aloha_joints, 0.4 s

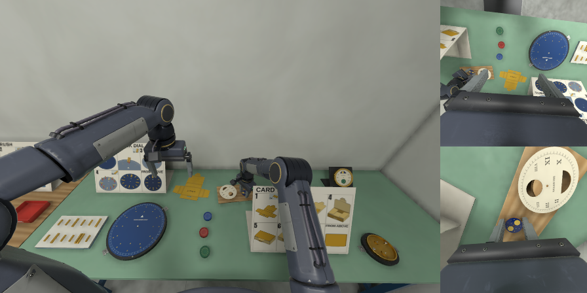R joints -11 65 -11 67 -14 52 69, 601 -137 881, 0 0 -100, 82 58 0, 38. L joints -23 12 -1 85 -18 91 24, 415 162 1244, 0 0 -100, 0 100 0, 110. Torso joints 593. Base. Camera 61 1 1621, 80 0 -60, 0 -100 0
[-0.410, 0.216, -0.014, 1.480, -0.319, 1.583, 0.413, 1.00, -0.185, 1.129, -0.184, 1.164, -0.237, 0.900, 1.208, 0.34, 0.593, 0.000, 0.000, 0.000]

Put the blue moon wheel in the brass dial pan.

[-0.410, 0.216, -0.014, 1.480, -0.319, 1.583, 0.413, 1.00, -0.199, 1.089, -0.184, 1.170, -0.234, 0.936, 1.207, 0.00, 0.593, 0.000, 0.000, 0.000]
